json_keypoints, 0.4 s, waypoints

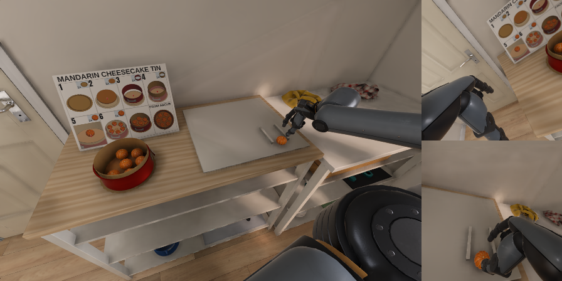R 444 -562 89, 17 24 -95, 77 -64 -2, 22, tips 17 19 124, 26 73 124, 6 43 75, -13 40 67. L 562 381 154, 0 0 -100, -100 0 0, 66, tips 17 11 123, 28 -100 125, 6 -44 75, -13 -40 67. Base. Head -28 43. Camera 123 -39 517, 65 -34 -68, -47 -88 0
{"right": {"points": [423.1, -591.2, 204.1, 427.5, -548.7, 89.9, 460.2, -575.7, 89.0], "thumb": [16.7, 19.3, 123.6], "index": [25.9, 73.1, 124.4], "middle": [5.6, 43.3, 74.5], "ring": [-13.1, 40.3, 66.6]}, "left": {"points": [561.8, 380.7, 274.1, 519.0, 380.9, 154.0, 605.3, 380.9, 154.2], "thumb": [17.3, 10.9, 122.6], "index": [28.4, -99.8, 125.5], "middle": [5.6, -43.9, 75.2], "ring": [-13.1, -40.4, 66.7]}, "base": [0.0, 0.0, 0.000], "head": [-0.489, 0.749]}

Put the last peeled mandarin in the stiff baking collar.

{"right": {"points": [425.3, -591.6, 145.4, 423.2, -543.8, 31.5, 468.6, -581.3, 30.1], "thumb": [16.7, 8.3, 123.6], "index": [26.9, 84.1, 125.4], "middle": [5.6, 43.6, 73.8], "ring": [-13.3, 40.3, 66.7]}, "left": {"points": [562.2, 380.5, 273.5, 519.1, 380.6, 153.4, 605.8, 380.7, 153.6], "thumb": [17.6, 10.5, 122.7], "index": [29.2, -103.5, 124.1], "middle": [5.6, -43.5, 75.4], "ring": [-12.9, -40.4, 66.6]}, "base": [0.0, 0.0, -0.001], "head": [-0.488, 0.750]}
